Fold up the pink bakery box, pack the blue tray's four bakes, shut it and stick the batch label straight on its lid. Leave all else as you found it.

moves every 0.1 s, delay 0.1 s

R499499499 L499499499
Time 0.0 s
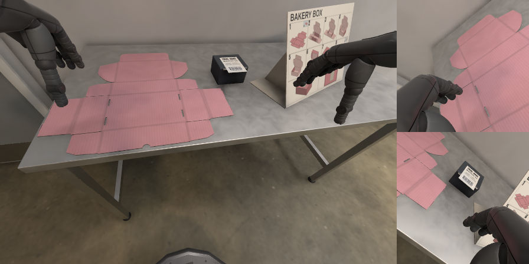C549 R564547319500600500475500597096t515488623i521606624m504606625r487607622l472604602e631522251 L444543318500600500525500403096t515512623i521394624m504394625r487393622l472396602e386520254 E485536

R499496498 L499496498
R500491497501500500500e500490496 L500491497e501501503
R500484497e500481493 L500483497501500500500e503498503
R500477497e500471491 L500477497e504493502
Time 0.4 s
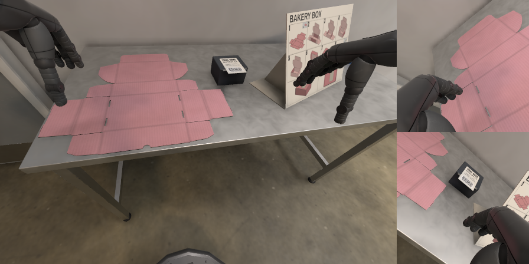C548 R564547320500600501475499597096t515488623i521606624m504606625r487607622l472604602e631522251 L443543319500600500525500403096t515512623i521394624m504394625r487393622l472396602e386522256 E485536

R500474497e498465492 L500474497501500500500e505488501
R500470498e498462491 L500471498e507485500
R500473499e498464492 L499474499e506484499
R499476499e499467493 L499477499e505484498
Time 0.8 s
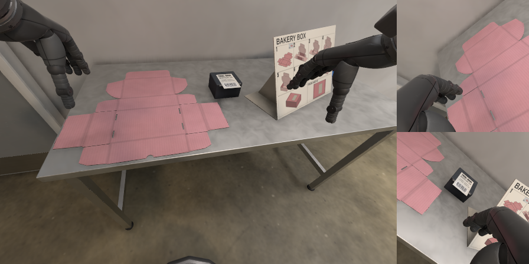C545 R562547327500600501474499597096t515488623i521606624m504606625r487607622l472604602e628518255 L441543325500600501526501403096t515512623i521394624m504394625r487393622l472396602e386528263 E485536

R499478499e499468494 L499478499e505484497
R499476499501500500500e499468494 L500477499e505482497
R499476499e499468494 L499476499e505481497
R499477499e499469495 L499478499e504482497
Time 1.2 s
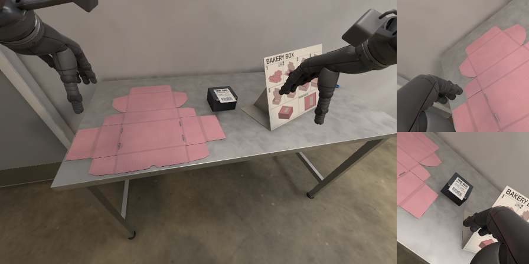C542 R560549333500600501474499597096t515488623i521606624m504606625r487607622l472604602e626519259 L440545331500600501526501403096t515512623i521394624m504394625r487393622l472396602e386533267 E485536

R499477499e498469495 L499478499e504482497
R499478500e499471496 L499479500e504483497
R499478500e499471497 L499478500e505483498
R499476500500500500500e498470497 L499477500e505482498
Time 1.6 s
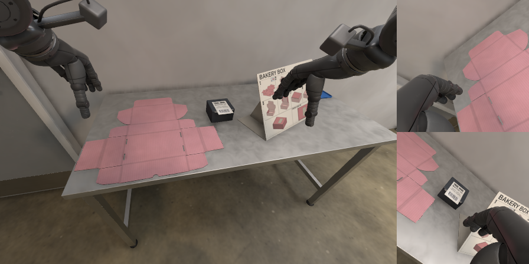C540 R559552338500600501474499597096t515488623i521606624m504606625r487607622l472604602e624517263 L438547336500600501526501403096t515512623i521394624m504394625r487393622l472396602e387536271 E485536

R499477499e498471497 L499478499e505483499
R499477499e498472497 L499478499e505484499
R499478500e499473498 L499479500500500500500e505484500
R499478500500500500500e498472499 L499479500e505485500
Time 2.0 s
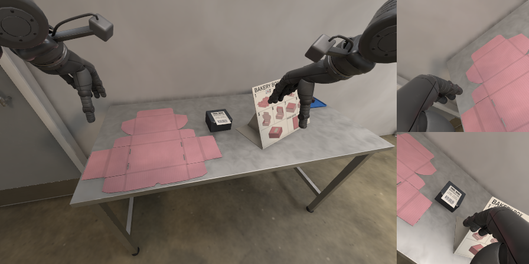C538 R557553344500600501474499596096t515488623i521606624m504606625r487607622l472604602e622514267 L436549341500600501526501403096t515512623i521394624m504394625r487393622l472396602e387539275 E485536

R499479500e499472499 L499480500e505486501
R499482500e499473500 L499482500e505488501
R499487500e499480500 L499487500499500500500e505493502
R499494500499500500500e500491501 Le504501503
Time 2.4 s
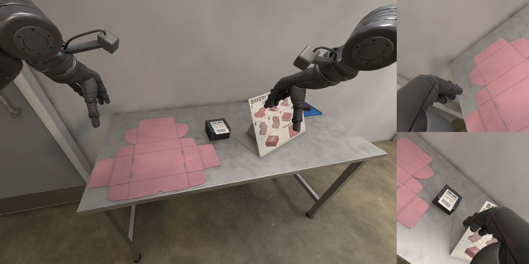C536 R556556348500600501474499596096t515488623i521606624m504606625r487607622l472604602e620514270 L435552345500600500526500403096t515512623i521394624m504394625r487393622l472396602e388545279 E485536

L499499500
L499499500
hold
hold
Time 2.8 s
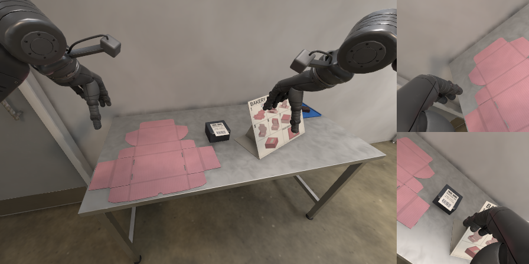C536 R556557348500600500474500596096t515488623i521606624m504606625r487607622l472604602e620514271 L435553345500600500526500403096t515512623i521394624m504394625r487393622l472396602e389546280 E485536

hold
B502502499
B509511494
B518523488
B526532483
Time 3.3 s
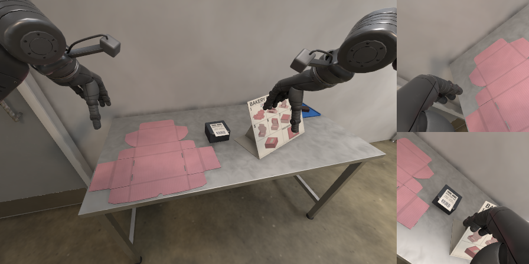C536 R555556348499600500474500596096t515488623i521606624m504606625r487607622l472604602e617514272 L434552345499600500526500403096t515512623i521394624m504394625r487393622l472396602e386546280 E485536

B527532482
B521525486
B510513493
hold
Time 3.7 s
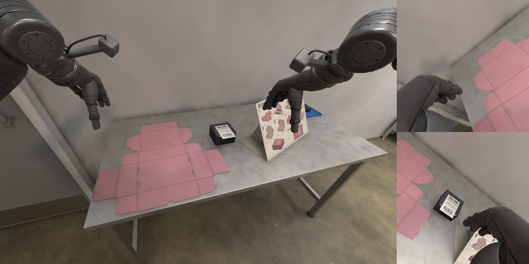C536 R557556347501600499474501596096t515488623i521606624m504606625r487607622l472604602e624514269 L436554345501600499526499403096t515512623i521394624m504394625r487393622l472396602e393546278 E485536

hold
hold
hold
hold
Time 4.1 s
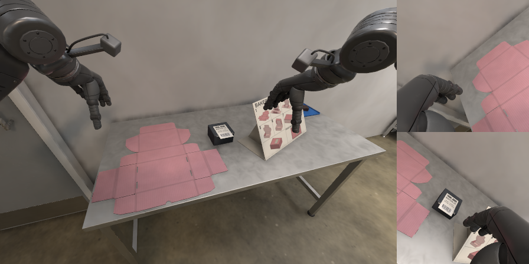C536 R556556348499600500474500596096t515488623i521606624m504606625r487607622l472604602e619514271 L435552345499600500526500403096t515512623i521394624m504394625r487393622l472396602e387546281 E485536

hold
hold
hold
hold
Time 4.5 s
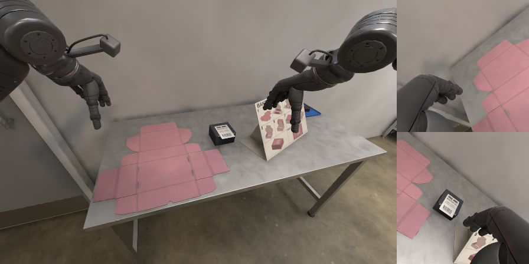C536 R556556348500600500474500596096t515488623i521606624m504606625r487607622l472604602e620514270 L435553345500600500526500403096t515512623i521394624m504394625r487393622l472396602e389546279 E485536

hold
E502502
E517513
E540532
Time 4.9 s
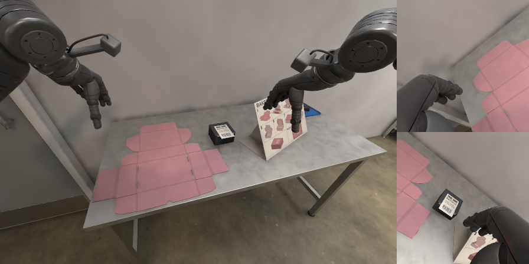C537 R557556347500600500475500597096t515488623i521606624m504606625r487607622l472604602e621514269 L437553346500600500525500403096t515512623i521394624m504394625r487393622l472396602e390546281 E486537

E559547
E559547
E541533
hold
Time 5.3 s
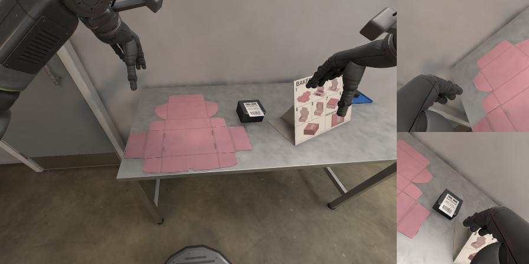C547 R582553334500600500497500600096t515488623i521606624m504606625r487607622l472604602e626511243 L464549360500600500503500400096t515512623i521394624m504394625r487393622l472396602e403543307 E498547

hold
hold
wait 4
Li499500500m500510500r500504501
Li497500500m500534493r500524499l501512505
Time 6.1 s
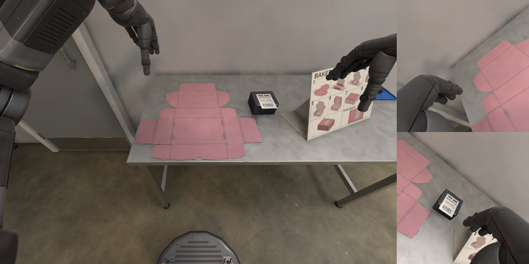C548 R584553332500600500500500600096t515488623i521606624m504606625r487607622l472604602e626510240 L467549361500600500500500400096t515512623i521394624m504394625r487393622l472396602e406542310 E500548

Li495500500m501555471r501558481l504543504
Li495500500m502549457r502560455l507563481
Lm502527461r503538450l506550456
Lr501511464l503523458
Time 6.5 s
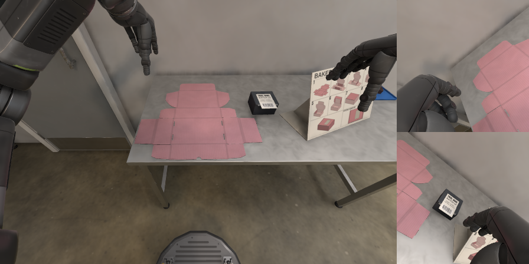C548 R585553332500600500500500600096t515488623i521606624m504606625r487607622l472604602e626510240 L467549361500600500500500400073t515512623i516395624m505453591r489457591l477451597e406542310 E500548

Lm500502493r501501486l500502475
Lm500501495r500500495l500500494
Lm500500496l501500498
Rm500497500 Ll501500498
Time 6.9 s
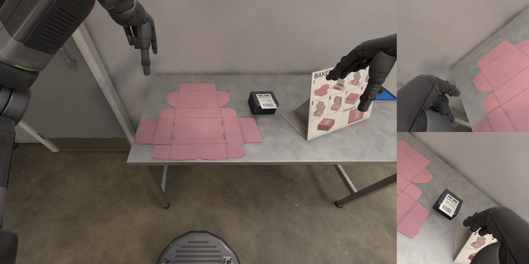C548 R585553332500600500500500600096t515488623i521606624m504606625r487607622l472604602e626510240 L467549361500600500500500400072t515512623i515395624m506457577r490460568l478462562e406542310 E500548

Ri498500500m500480498r500487501l500497502 Lr500500499l500499497
Ri496500500m500453483r500460494l502476507 Ll500499498
Ri495500500m502444459r502439468l506444494
Rm502460454r503449451l507439465
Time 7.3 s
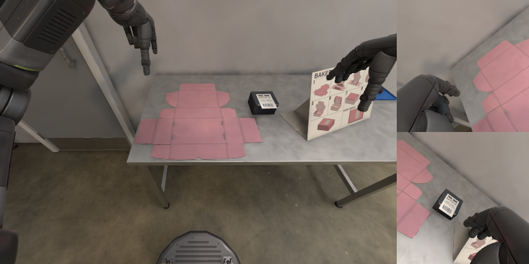C548 R585553332500600500500500600085t515488623i518605624m504571616r487578620l473589608e626510240 L467549361500600500500500400072t515512623i515395624m506456574r490460566l479461560e406542310 E500548

Ri498500500m502484467r502475453l504462454
Rr501495474l502490464
Rm500500496l500500488
Rl501500498
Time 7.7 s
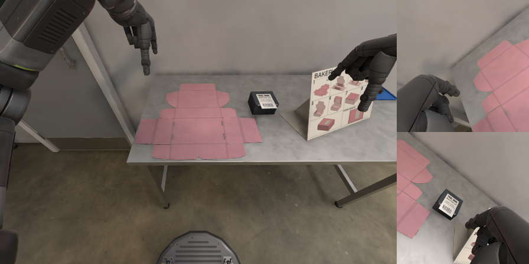C548 R585553332500600500500500600071t515488623i516605624m506544576r490540569l478538565e626510240 L467549361500600500500500400072t515512623i515395624m506456574r490460566l479461560e406542310 E500548

Rr500500499l501500498
Rl500501497
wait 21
R500499499
R503500499
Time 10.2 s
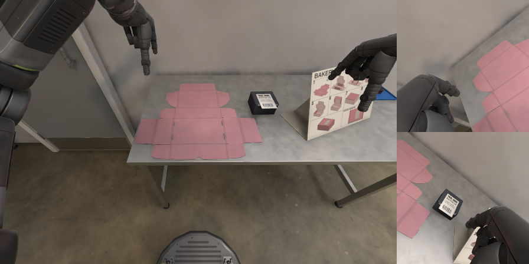C548 R585553332500600500500500600072t515488623i516605624m506544575r490540566l478539560e626510240 L467549361500600500500500400072t515512623i515395624m506456574r490460566l479461560e406542310 E500548

R509502500500499501500
R515506500501499502500
R521510501501498503500e512525494
R524515501501496504500e513531493
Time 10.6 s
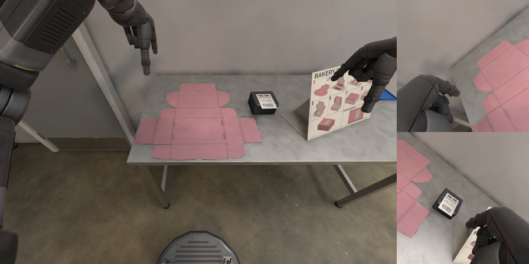C548 R589555332498600500499500600072t515488623i516605624m506544575r490540566l478539560e630517239 L467549361500600500500500400072t515512623i515395624m506456574r490460566l479461560e406542310 E500548

R525520502500494505500e514537495
R523527503500493505500
R518534506500491505500
R511541509501488505500
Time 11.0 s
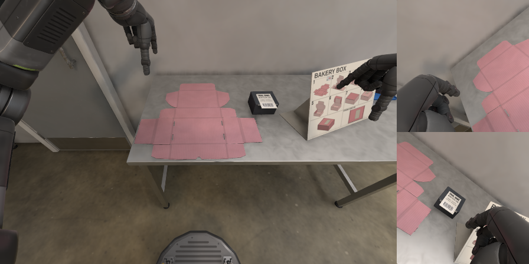C548 R597562333492600500492499600072t515488623i516605624m506544575r490540566l478539560e634529237 L467549361500600500500500400072t515512623i515395624m506456574r490460566l479461560e405542310 E500548

R501546512501484505500
R488548516501481504500e502560522
R476549519502479503500e496562530
R463546522503476502500e490557538
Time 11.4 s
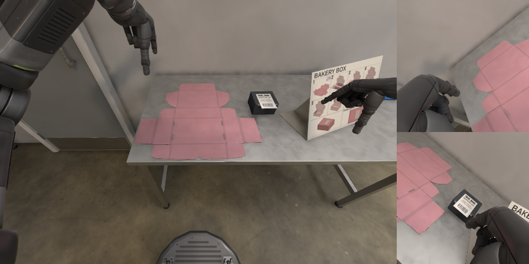C548 R597582338484599498469497595072t515488623i516605624m506544575r490540566l478539560e636557246 L467549361500600500500500400072t515512623i515395624m506456574r490460566l479461560e405542310 E500548

R455543522504474501500e485547540
R447537523505473500500e481540543
R443530521506474499500e478533543
R441524518506475498500e476526542
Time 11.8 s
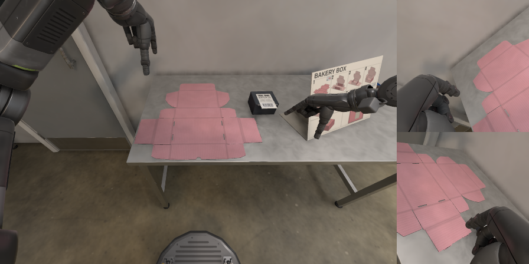C548 R580599347484599498438491578072t515488623i516605624m506544575r490540566l478539560e629574263 L467549361500600500500500400072t515512623i515395624m506456574r490460566l479461560e405542309 E500548

R443518515507476498500e476519539
R447513512507477497500e477514535
R455509509507481497500e479510530
R463505505506485498500e483506523
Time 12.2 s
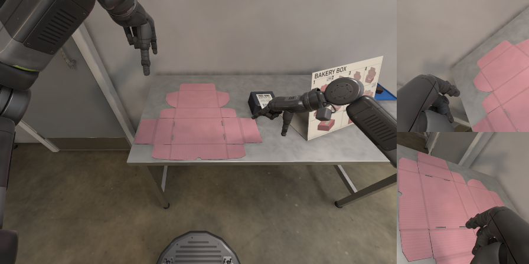C548 R559606353487599502416488553072t515488623i516606624m506544575r490540566l478539560e620580277 L467549361500600500500500400072t515512623i515395624m506456574r490460566l479461560e406542309 E500548

R473503503504489498500e488503516
R484501501502494499500
R493500500501497500500
hold
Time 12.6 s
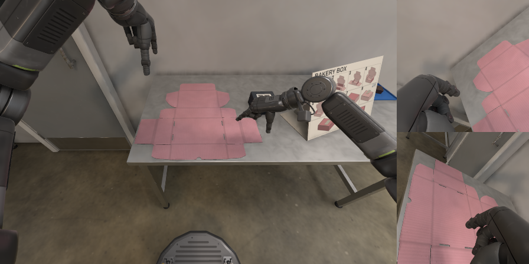C548 R550608355489599504410488541072t515488623i516606624m506544575r490540566l478539560e617581281 L467549361500600500500500400072t515512623i515395624m506456574r490460566l479461560e406542309 E500548

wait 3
R499498499
hold
R499497498
hold
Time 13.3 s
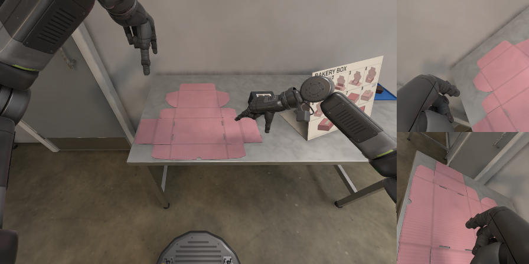C548 R549608355488599505409488541072t515488623i516606624m506544575r490540566l478539560e616581282 L467549361500600500500500400072t515512623i515395624m506456574r490460566l479461560e406542309 E500548

R499498499
hold
hold
R499500499 L499502499500501500500i500502501
R499504499t500506501i500495501 L496516497501507499500t500494502i500512502e486508493
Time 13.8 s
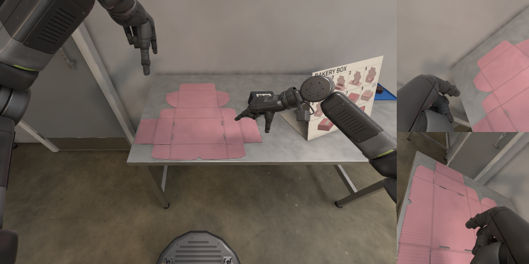C548 R549607355488599505409488541072t515488623i516606624m506544575r490540566l478539560e616581282 L467549361500600500500500400072t515512623i515395624m506456574r490460566l479461560e406542309 E500548

R499508498t500511501i500489501 L492532496501513499500t500489501i500517499
R499511498t500511501i500489501 L488542494502517499500t500489501i500514497
R499511499t500511500i499488496 L488544495502518499500t500489500i500510490
R499512499t500510494i500487487 L488544495502518498500t500491496i501510484
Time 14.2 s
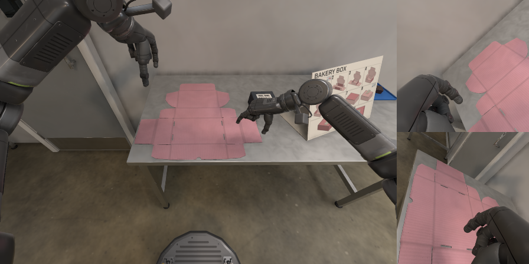C548 R549611355488599505409488541055t515499624i516594625m506544575r490540566l478539560e616583281 L465562359501600502483502402052t515501625i515412623m506456574r490460566l479461560e395552303 E500548

R499511499t500512486i501486483 L489543495501518498500t500489489i501511486
R500512499t500511483i501489487 L490543494502518498500t500488483i500503493
R500511499t500509487i500497494 L490544494502518499500t500491486i500503498
R500511499t500506494i500498499 L490544495502517499500t500496497i501504499
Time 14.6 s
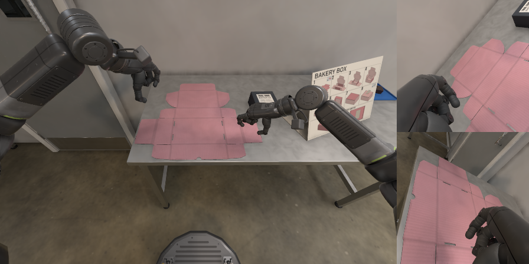C548 R549616355489599505409488541031t516514610i516577608m506544575r490540566l478539560e616585280 L461579358503600503459504409032t516486612i516423608m506456574r490460566l479461560e386564294 E500548

R499511499i500498499m500500499r500500499 L489543495502517499500t500492503i502512496m500500498r500499498l500500498e483517477
R499512499500501499500t501507499i501492498m500500497r500500497l501500498 L490543495502517498500t500497498i500501500m500501500r500499500l501500500e485515478
R499512499t500501500i500499500m501500500r500501500l501500500 L489543496502518498500t500495496i500503499m500500499r500500499l500500499
R500511499m500500501r500500501 L490543496502518498500t501502496i499494502m500500501r500500501l500500501
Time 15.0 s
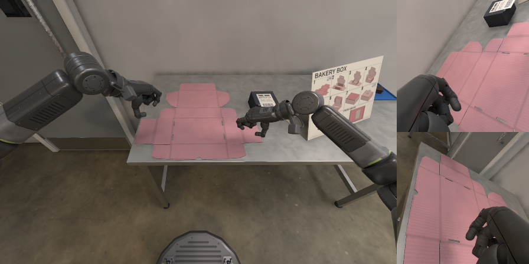C548 R549621355489599505410488541022t516521606i517572606m506544573r490540565l479539559e615586279 L457597356506600505439507421022t516480609i517429606m506457574r490459565l479461559e381570286 E500548

R500511499t500497500l500500501 L489543495502518499500
R500511499 L490544495502517499500
R500512499i500501500 L490543495502517499500
R500513499 L491543496501516499500
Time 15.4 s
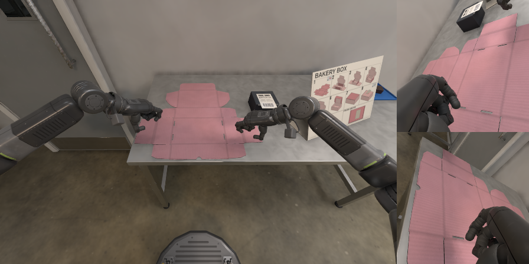C548 R549625355489599505410488541026t516519606i516575608m506544574r490540566l479539560e615588279 L453614355509599505422510438026t517482607i516425608m506456574r490460566l478461560e379576280 E500548

R500515500 L492541496501515499500
R500518499 L493540496501512499500
R500522499 L495538497502509500500
R500525499 L497535498501505500500
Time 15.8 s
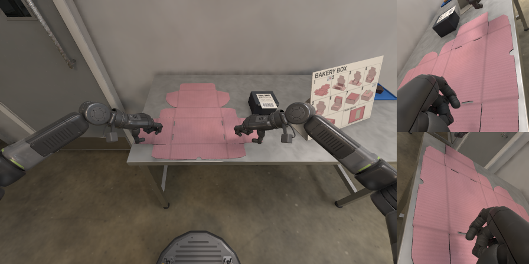C548 R549632355489599505410489541026t516518606i516575608m506544574r490540566l479539560e614591278 L450630354511599505412512454026t517482607i516425608m506456574r490460566l478461560e380582278 E500548

R500527499 L499531498
R501519499 L500519499500501500500e503505500
R500508499501500500500 L501507499
hold
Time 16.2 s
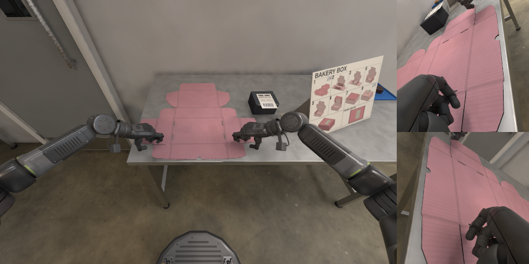C548 R549641355489599505410488541026t516518606i516575608m506544574r490540566l479539560e612594277 L450641353511599505410512457026t517482607i516425608m506456574r490460566l478461560e382585278 E500548

hold
hold
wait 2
L500498498
hold
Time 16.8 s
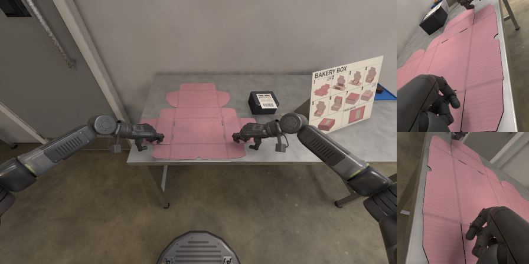C548 R549641355489599505410488541026t516518606i516575608m506544574r490540566l479539560e612594277 L450641354511599505410512457026t517482607i516425608m506456574r490460566l478461560e382585278 E500548

hold
hold
R499508499 L502508499
R497517498 L503517499
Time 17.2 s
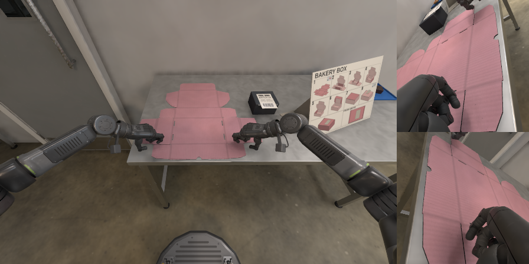C548 R549642355489599505410488541026t516518606i516575608m506544574r490540566l479539560e612594277 L450642354511599505410512457026t517482607i516425608m506456574r490460566l478461560e382586278 E500548

R497520498 L504520498
R498514499 L502514499
R499507499 L502508499
hold
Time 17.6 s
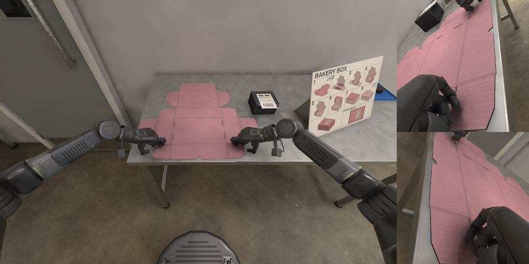C548 R548648355489599505410488541026t516518606i516575608m506544574r490540566l479539560e610597276 L451648353511599505410512457026t517482607i516425608m506456574r490460566l478461560e384588278 E500548

Rt501500500
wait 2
R497501499t502500501 L502500499t500499500
R495500499 L505499500
R492500499 L507499500
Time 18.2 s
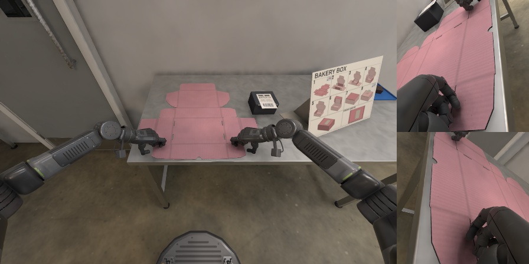C548 R547648355490599505410488541026t516519606i516575608m506544574r490540566l479539560e610597277 L452648353511599505410512457026t516481606i516425608m506456574r490460566l478461560e384589279 E500548

R493500499 L507498500
R495497498 L505496498
R497495496 L503494496
R497495488t501501500 L502494489
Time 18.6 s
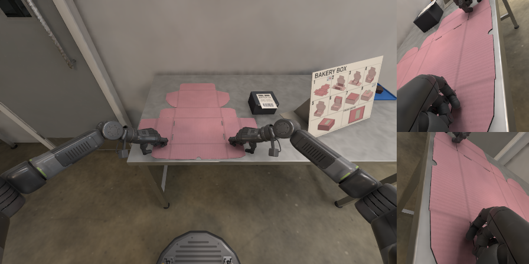C548 R546648355490599505410489541027t516518607i516575608m506544574r490540566l479539560e610597277 L453648353511599505410512457026t515482607i516425608m506456574r490460566l478461560e384589279 E500548

R498496480e512495488 L502495481t501499499
R498497469t501502499 L502497470
R499498462 L502498463
R498499457t501502498 L501499458t502499499
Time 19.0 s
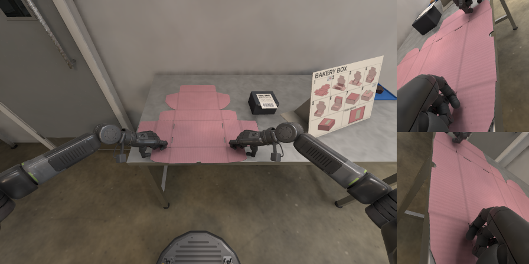C548 R546647348490599506410488541028t516517608i516575608m506544574r490540566l479539560e614595273 L454646347511599505410512457027t515482607i516425608m506456574r490460566l478461560e381587275 E500548

R498499457t501503498 L502498458
R498498458 L502498459t502498499
R498498459 L502499460
R498498465t502502499 L502499466t502498499
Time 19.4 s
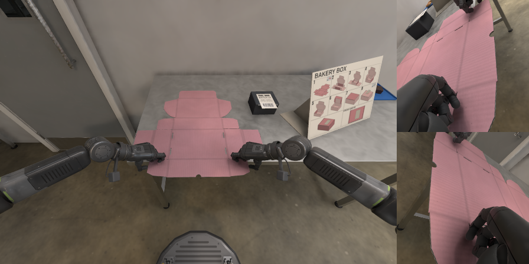C548 R546647332490599506410488541026t516518607i516575608m506544574r490540566l479539560e621592262 L453646332510599505410512457027t516482607i516425608m506456574r490460566l478461560e374584266 E500548

R498499472 L502499473
R498499484 L502499484
Lt502498499
hold
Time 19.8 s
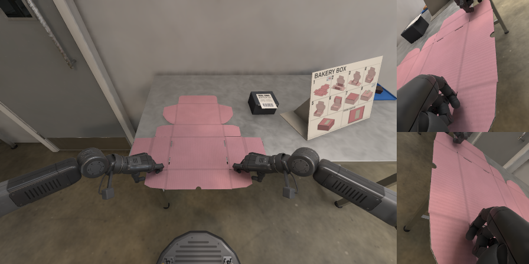C548 R546647322490599506410488541026t516518607i516575608m506544574r490540566l479539560e625588256 L453646321511599505410512457026t516482607i516425608m506456574r490460566l478461560e371581260 E500548

hold
R501499499 L497500500
R505499500 L492499500
R508492505500501500500t502502499 L489492505500500500500
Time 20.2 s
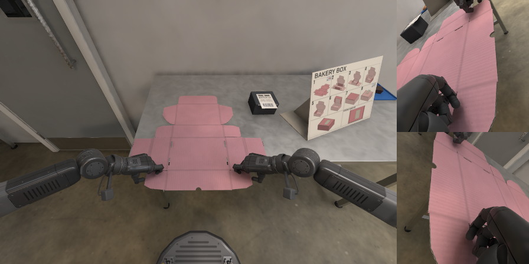C548 R546647321489599505410488541025t517519606i516575608m506544574r490540566l479539560e626588256 L453646321511599505410512458025t517481606i516425608m506456574r490460566l478461560e370580259 E500548

R509485515t500499500 L489485514
R506485534t499499501 L493485534t499501501e505499517
R503491551 L496491551
R501496564 L499495564
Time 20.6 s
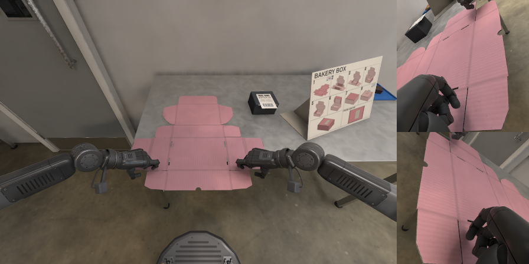C548 R549643327490599506410488542025t517519606i516575608m506544574r490540566l479539560e625587259 L449642327511599505410512458025t518480606i516425608m506456574r490460566l478461560e370579262 E500548

R500497568 L499497567
R499497567t500499500 L500497568
R499497565 L500498566
R499500560 L501500561
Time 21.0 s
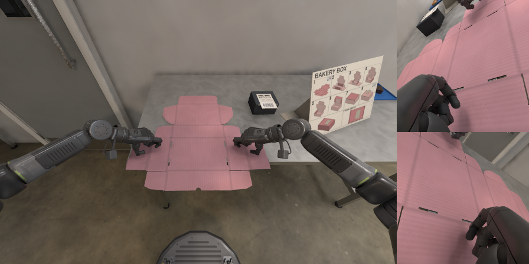C548 R549641355489599505410488542026t517519607i516575608m506544574r490540566l479539560e610594279 L449641355511599504410512458025t517481607i516425608m506456574r490460566l478461560e384586281 E500548

R499503556 L500502556
R498506549 L501506549e538500536
R498507542 L501507542e537497532
R499505525 L501505525
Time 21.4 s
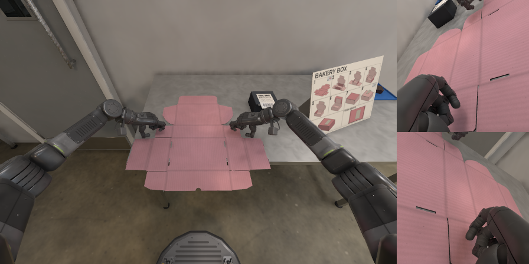C548 R548643377489599505410488542026t517518607i516575608m506544574r490540566l479539560e594593295 L449643376511599504410512458025t517481607i516425608m506456574r490460566l478461560e400587295 E500548

R500502509 L500502509
hold
hold
R501499499500500500500
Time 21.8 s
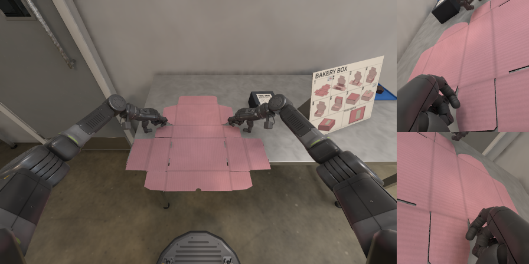C548 R548644381489599505410488542026t517518607i516575608m506544574r490540566l479539560e592592297 L449644381511599505410512458025t517481607i516425608m506456574r490460566l478461560e402587297 E500548

hold
hold
hold
R499503498 L501502499
